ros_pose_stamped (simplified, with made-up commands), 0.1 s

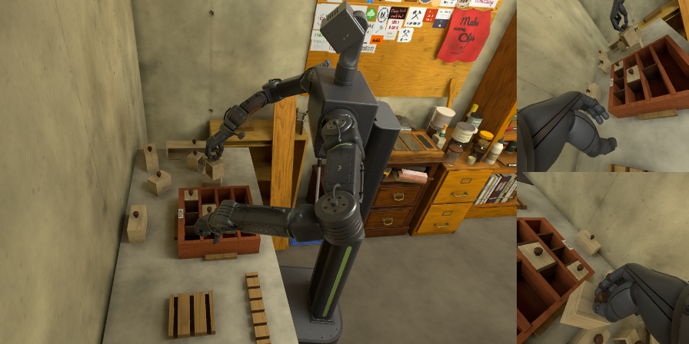R 470 -107 208, -3 4 -100, 93 36 -2, 7, tips 12 30 104, 20 50 105, 4 49 104, -9 36 47, -18 35 42. L 430 340 229, 0 0 -100, -68 73 0, 30, tips 12 -18 104, 20 -60 105, 5 -61 105, -9 -34 56, -18 -33 50. Base. Camera 338 1079 1068, -3 -79 -61, -100 -2 9
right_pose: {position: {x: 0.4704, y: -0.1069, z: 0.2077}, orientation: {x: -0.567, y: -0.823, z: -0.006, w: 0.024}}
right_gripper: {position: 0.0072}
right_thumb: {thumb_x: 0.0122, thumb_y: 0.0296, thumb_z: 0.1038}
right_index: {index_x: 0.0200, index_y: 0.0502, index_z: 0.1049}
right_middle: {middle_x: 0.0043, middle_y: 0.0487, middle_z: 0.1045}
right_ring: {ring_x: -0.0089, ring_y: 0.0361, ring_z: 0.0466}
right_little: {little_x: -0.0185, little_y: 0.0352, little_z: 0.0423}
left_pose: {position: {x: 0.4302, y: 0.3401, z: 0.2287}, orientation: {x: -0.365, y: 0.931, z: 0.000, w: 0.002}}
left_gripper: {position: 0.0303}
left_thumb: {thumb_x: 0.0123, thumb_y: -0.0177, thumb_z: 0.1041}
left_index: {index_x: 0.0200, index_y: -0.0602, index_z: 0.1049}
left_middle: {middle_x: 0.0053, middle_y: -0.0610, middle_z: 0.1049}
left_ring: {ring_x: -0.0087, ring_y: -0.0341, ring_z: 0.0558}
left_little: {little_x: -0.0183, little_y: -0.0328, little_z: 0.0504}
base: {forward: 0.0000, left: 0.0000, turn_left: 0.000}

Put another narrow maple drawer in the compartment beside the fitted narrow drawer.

right_pose: {position: {x: 0.4978, y: -0.0340, z: 0.2096}, orientation: {x: -0.664, y: -0.747, z: -0.016, w: 0.021}}
right_gripper: {position: 0.0000}
right_thumb: {thumb_x: 0.0140, thumb_y: 0.0436, thumb_z: 0.0988}
right_index: {index_x: 0.0182, index_y: 0.0417, index_z: 0.1020}
right_middle: {middle_x: 0.0044, middle_y: 0.0436, middle_z: 0.1019}
right_ring: {ring_x: -0.0091, ring_y: 0.0363, ring_z: 0.0463}
right_little: {little_x: -0.0181, little_y: 0.0352, little_z: 0.0423}
left_pose: {position: {x: 0.4304, y: 0.3408, z: 0.2284}, orientation: {x: -0.365, y: 0.931, z: -0.001, w: 0.001}}
left_gripper: {position: 0.0302}
left_thumb: {thumb_x: 0.0122, thumb_y: -0.0175, thumb_z: 0.1041}
left_index: {index_x: 0.0199, index_y: -0.0603, index_z: 0.1049}
left_middle: {middle_x: 0.0052, middle_y: -0.0611, middle_z: 0.1048}
left_ring: {ring_x: -0.0087, ring_y: -0.0341, ring_z: 0.0561}
left_little: {little_x: -0.0181, little_y: -0.0328, little_z: 0.0504}
base: {forward: -0.0002, left: 0.0000, turn_left: 0.000}
